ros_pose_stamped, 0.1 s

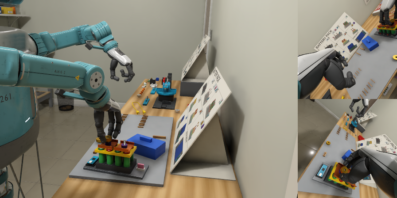R 478 -65 114, 0 -1 -100, 32 95 -1, 28, tips 15 25 124, 24 68 125, 6 68 125. L 436 266 198, -1 0 -100, -97 25 1, 12, tips 18 -28 107, 18 -66 108, 6 -44 74. Camera 700 -760 442, -14 95 -28, 99 15 2
right_pose: {position: {x: 0.4783, y: -0.0650, z: 0.1136}, orientation: {x: 0.162, y: 0.987, z: -0.003, w: 0.001}}
right_gripper: {position: 0.0276}
right_thumb: {thumb_x: 0.0154, thumb_y: 0.0253, thumb_z: 0.1243}
right_index: {index_x: 0.0237, index_y: 0.0679, index_z: 0.1255}
right_middle: {middle_x: 0.0058, middle_y: 0.0679, middle_z: 0.1253}
left_pose: {position: {x: 0.4365, y: 0.2664, z: 0.1984}, orientation: {x: 0.613, y: -0.790, z: -0.004, w: 0.001}}
left_gripper: {position: 0.0117}
left_thumb: {thumb_x: 0.0176, thumb_y: -0.0278, thumb_z: 0.1066}
left_index: {index_x: 0.0179, index_y: -0.0657, index_z: 0.1082}
left_middle: {middle_x: 0.0064, middle_y: -0.0435, middle_z: 0.0738}

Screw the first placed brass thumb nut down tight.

right_pose: {position: {x: 0.4783, y: -0.0650, z: 0.1115}, orientation: {x: -0.021, y: 1.000, z: -0.003, w: 0.001}}
right_gripper: {position: 0.0198}
right_thumb: {thumb_x: 0.0154, thumb_y: 0.0303, thumb_z: 0.1243}
right_index: {index_x: 0.0237, index_y: 0.0629, index_z: 0.1255}
right_middle: {middle_x: 0.0068, middle_y: 0.0629, middle_z: 0.1253}
left_pose: {position: {x: 0.4366, y: 0.2662, z: 0.1982}, orientation: {x: 0.613, y: -0.790, z: -0.004, w: 0.001}}
left_thumb: {thumb_x: 0.0176, thumb_y: -0.0279, thumb_z: 0.1066}
left_index: {index_x: 0.0179, index_y: -0.0650, index_z: 0.1082}
left_middle: {middle_x: 0.0064, middle_y: -0.0436, middle_z: 0.0737}
